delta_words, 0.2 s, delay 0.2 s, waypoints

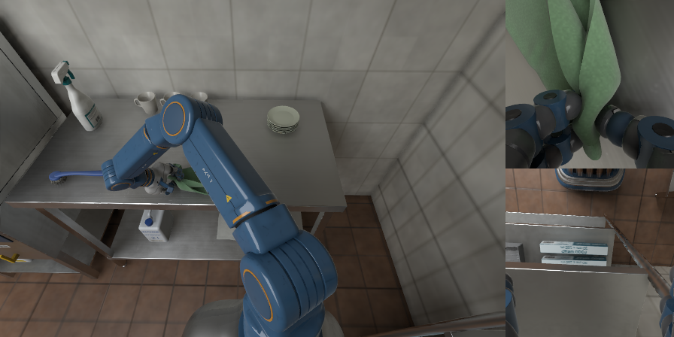R 399 535 -70, 0 100 0, 2 0 100, 115, tips 0 -72 116, 15 70 117, -15 70 117. L -279 693 493, 39 78 48, -38 62 -69, 8, tips 0 15 114, 16 -14 116, -15 -15 116. Camera 1635, 0 79 62, 100 0 0

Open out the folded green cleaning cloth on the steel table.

R right 0 L right 0 open 31t500518502i499483502m500483502
